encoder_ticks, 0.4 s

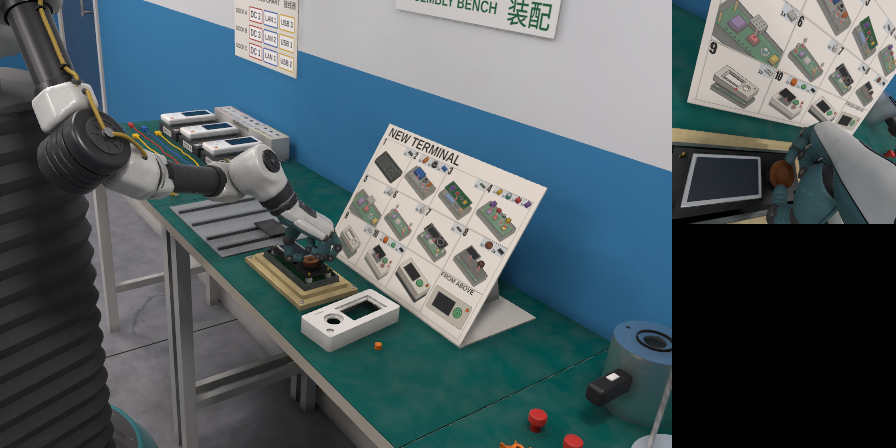R joints -22 43 93 5 -53 71, 320 -537 46, 0 0 -100, 64 -77 0, 16, tips 17 25 107, 17 67 108, 6 45 63, -10 43 56, -22 42 51. Torso joints 458. Base. Camera -566 -1193 625, 75 51 -41, 58 -81 5
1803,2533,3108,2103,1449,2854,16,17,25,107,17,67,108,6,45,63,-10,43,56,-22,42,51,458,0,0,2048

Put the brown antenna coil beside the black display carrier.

1808,2526,3098,2099,1456,2848,1,17,30,105,18,60,105,6,45,63,-10,44,55,-21,41,52,458,0,0,2048
